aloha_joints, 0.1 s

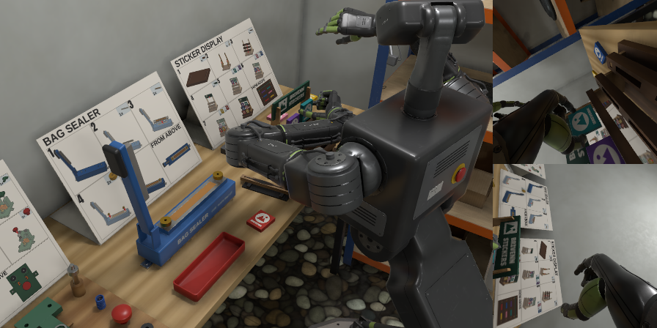R joints 26 59 9 127 72 -56 -33, 488 -287 341, 83 -3 -56, 35 81 47, 40, tips 15 9 124, 15 85 126, 6 43 74, -10 40 66, -22 39 60. L joints 73 -5 -100 104 -9 -81 11, 456 -184 161, 97 15 -22, -15 99 -1, 28, tips 15 -17 124, 15 -77 125, 6 -45 63, -10 -43 56, -22 -42 51. Torso joints 382. Base. Camera -406 836 946, 60 -53 -60, -67 -75 0
[1.276, -0.084, -1.749, 1.811, -0.164, -1.417, 0.188, 0.30, 0.015, -0.017, 0.124, 0.015, -0.077, 0.125, 0.006, -0.045, 0.063, -0.010, -0.043, 0.056, -0.022, -0.042, 0.051, 0.454, 1.028, 0.149, 2.223, 1.249, -0.986, -0.575, 0.42, 0.015, 0.009, 0.124, 0.015, 0.085, 0.126, 0.006, 0.043, 0.074, -0.010, 0.040, 0.066, -0.022, 0.039, 0.060, 0.382, 0.000, 0.000, 0.000]

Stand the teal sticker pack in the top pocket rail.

[1.272, -0.085, -1.743, 1.811, -0.165, -1.417, 0.181, 0.14, 0.016, -0.034, 0.121, 0.017, -0.060, 0.122, 0.006, -0.045, 0.063, -0.010, -0.043, 0.056, -0.022, -0.042, 0.051, 0.459, 1.030, 0.147, 2.222, 1.250, -0.987, -0.573, 0.42, 0.015, 0.009, 0.124, 0.015, 0.085, 0.125, 0.006, 0.043, 0.074, -0.010, 0.040, 0.066, -0.021, 0.039, 0.060, 0.381, 0.000, 0.000, 0.000]
